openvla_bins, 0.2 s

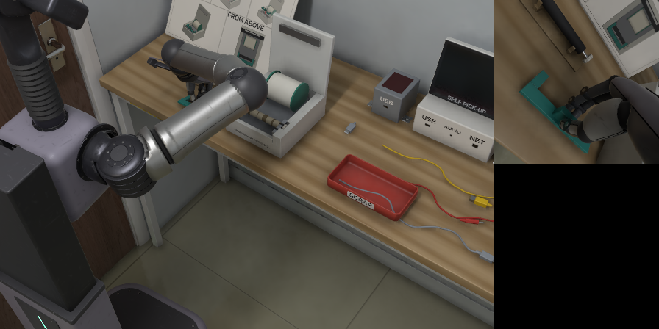R -131 -167 1604, -7 81 58, 63 -41 66, 6, tips 12 29 104, 20 48 105, 6 48 105, -8 36 48. Base. Camera 1095, -5 -68 -74

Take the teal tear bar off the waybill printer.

129 127 127 128 128 128 24 128 122 130 128 132 129 128 132 129 128 127 129 128 128 128
